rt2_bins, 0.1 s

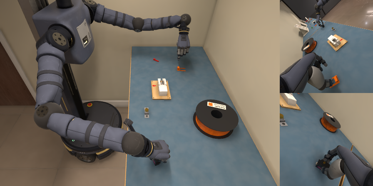R 561 -519 41, 0 0 -100, 87 49 0, 14, tips 15 32 124, 23 61 126, 7 61 125, -9 41 57, -21 39 53. L 659 155 112, 0 0 -100, -4 100 0, 28, tips 15 -17 124, 15 -76 125, 6 -43 74, -10 -40 66, -22 -39 59. Base. Camera 533 -863 729, -9 72 -69, 99 13 1

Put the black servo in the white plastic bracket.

0 129 128 135 128 128 126 255 128 128 128 128 128 128 128 128 128 127 129 128 128 129 127 128 128 128 128 128 128 182 128 128 128 128 128 128 128 128 128 128 128 128 128 128 128 128 128 128
